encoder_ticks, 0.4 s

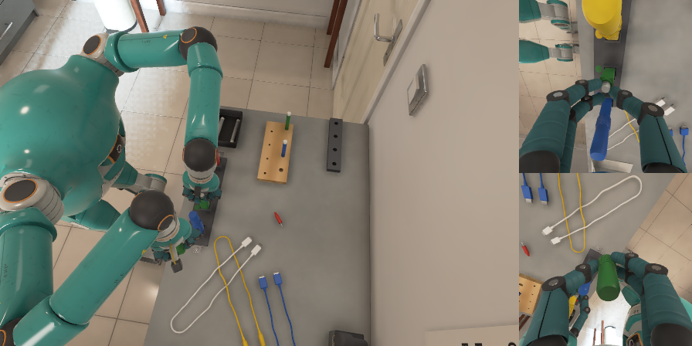R joints 122 89 -61 116 113 -104 -153, 436 -261 190, 0 0 -100, -84 -54 0, 16, tips 0 -17 145, 12 15 146, -12 17 146. L joints 142 29 -89 83 -60 84 81, 438 -97 114, -13 0 -99, 99 0 -13, 7, tips 0 13 146, 12 -13 146, -12 -8 147. Torso joints 331. Base. Camera 639 -433 948, -6 46 -89, 99 15 2
3431,3056,1349,3366,3335,863,308,16,0,-17,145,12,15,146,-12,17,146,3658,2377,1032,2992,1367,3003,2968,7,0,13,146,12,-13,146,-12,-8,147,331,0,0,2048

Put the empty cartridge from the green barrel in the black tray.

3431,3056,1349,3366,3335,863,308,1,0,0,137,12,4,141,-12,1,139,3662,2377,1035,2989,1371,3008,2968,0,0,1,141,12,-3,143,-12,0,144,331,0,0,2048
